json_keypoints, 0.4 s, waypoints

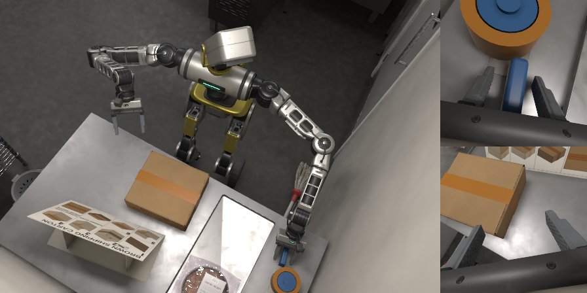R 409 -213 237, 60 35 -72, 51 -86 0, 88. L 580 526 22, 64 6 -77, 9 -100 0, 55. Base. Camera 957 289 1562, -43 -11 -90, -38 92 7
{"right": {"points": [337.6, -255.6, 323.6, 382.0, -166.8, 237.3, 436.9, -259.9, 237.4]}, "left": {"points": [503.1, 518.6, 114.5, 583.0, 488.4, 22.3, 576.4, 563.0, 22.5]}, "base": [0.0, 0.0, 0.000]}

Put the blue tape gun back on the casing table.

{"left": {"points": [495.7, 508.4, 175.5, 575.3, 474.4, 83.9, 570.7, 550.9, 83.7]}, "base": [0.0, -0.1, 0.000]}
